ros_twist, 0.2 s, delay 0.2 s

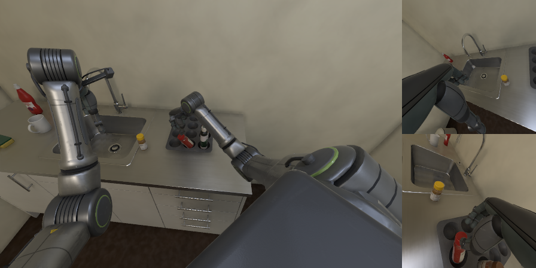R 719 -385 143, 0 0 -100, 100 0 0, 38, tips 19 28 148, 26 85 149, 5 83 149, -15 77 145, -33 80 130. L 706 -62 385, 0 0 -100, -100 0 0, 114, tips 18 13 147, 25 -124 148, 5 -124 149, -15 -125 145, -33 -123 122. Camera 121 -56 749, 56 -46 -69, -63 -78 0

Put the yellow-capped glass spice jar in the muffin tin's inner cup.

right_twist: {linear: {x: 0.147, y: 0.182, z: 0.008}, angular: {x: 0.00, y: 0.00, z: 0.00}}
right_gripper: {position: 0.069}
right_thumb: {thumb_x: -0.001, thumb_y: -0.034, thumb_z: 0.005}
right_index: {index_x: -0.002, index_y: 0.035, index_z: 0.000}
right_middle: {middle_x: 0.000, middle_y: 0.035, middle_z: 0.000}
right_ring: {ring_x: 0.000, ring_y: 0.041, ring_z: 0.001}
right_little: {little_x: 0.000, little_y: 0.036, little_z: 0.001}
left_twist: {linear: {x: 0.002, y: 0.000, z: -0.001}, angular: {x: 0.00, y: 0.00, z: 0.00}}
left_gripper: {position: 0.114}
left_thumb: {thumb_x: 0.000, thumb_y: 0.000, thumb_z: 0.000}
left_index: {index_x: 0.000, index_y: 0.000, index_z: 0.000}
left_middle: {middle_x: 0.000, middle_y: 0.000, middle_z: 0.000}
left_ring: {ring_x: 0.000, ring_y: 0.000, ring_z: 0.000}
left_little: {little_x: 0.000, little_y: 0.000, little_z: 0.000}
